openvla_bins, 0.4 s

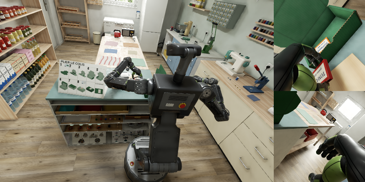R 539 -78 1293, -34 45 82, -44 -85 28, 47, tips 15 16 125, 21 77 125, 4 78 125, -12 78 121, -28 80 109. L -4 -130 1329, -9 69 72, -99 -14 2, 45, tips 15 -17 124, 24 -79 126, 6 -76 125, -10 -43 56, -22 -42 50. Base. Camera 1701, 12 -77 -63

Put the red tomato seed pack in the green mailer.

128 128 128 128 128 128 125 128 128 128 128 128 128 128 128 128 128 128 128 128 128 128 154 135 111 129 121 124 81 128 128 128 128 128 128 128 128 128 128 128 128 128 128 128 128 128 128
